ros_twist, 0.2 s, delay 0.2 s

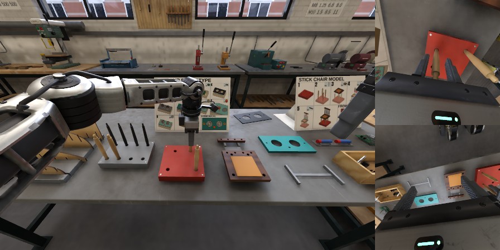R 291 -313 1160, 0 0 -100, 0 100 0, 110. L 514 -15 945, 0 0 -100, -100 0 0, 40. Base. Head 0 35. Camera 128 0 1284, 82 0 -57, 0 -100 0

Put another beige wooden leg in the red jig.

right_twist: {linear: {x: 0.000, y: 0.000, z: 0.000}, angular: {x: 0.00, y: 0.00, z: 0.00}}
right_gripper: {position: 0.110}
left_twist: {linear: {x: -0.009, y: 0.100, z: 0.085}, angular: {x: 0.00, y: 0.00, z: 0.00}}
left_gripper: {position: 0.040}
cmd_vel: {linear: {x: 0.000, y: 0.000}, angular: {z: 0.00}}
head: {pan: 0.00, tilt: 0.00}
